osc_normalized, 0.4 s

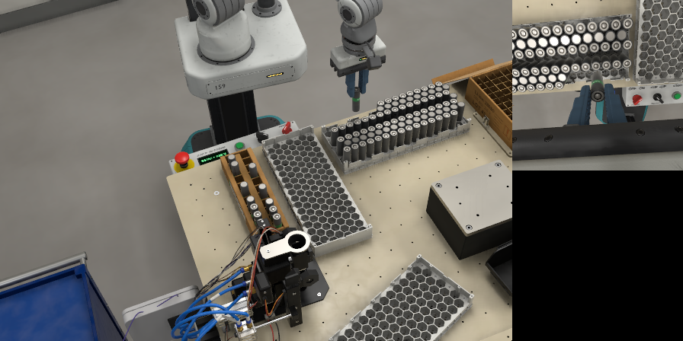R 475 246 168, 0 0 -100, 14 -99 0, 17. Camera 1484 -107 1144, -65 6 -76, 21 97 -9

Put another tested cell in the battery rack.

[-0.182, 0.275, -0.089, 0.000, 0.000, 0.000, 0.80]
